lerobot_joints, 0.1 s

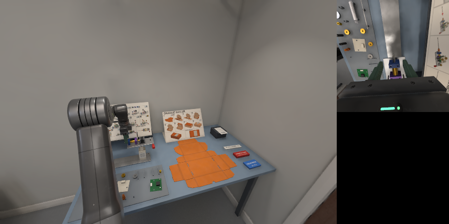R joints 18 42 61 0 77 -82, 603 -242 208, -1 0 -100, 90 -43 -1, 55. Torso joints 416. Camera -96 -59 707, 71 -58 -40, -63 -78 0
{"j1.pos": 17.7, "j2.pos": 42.2, "j3.pos": 60.8, "j4.pos": 0.0, "j5.pos": 77.4, "j6.pos": -82.3, "grip.pos": 50, "t1.pos": 416.3}

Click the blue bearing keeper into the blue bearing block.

{"j1.pos": 18.3, "j2.pos": 42.3, "j3.pos": 58.4, "j4.pos": 2.1, "j5.pos": 85.8, "j6.pos": -71.8, "grip.pos": 50, "t1.pos": 416.3}
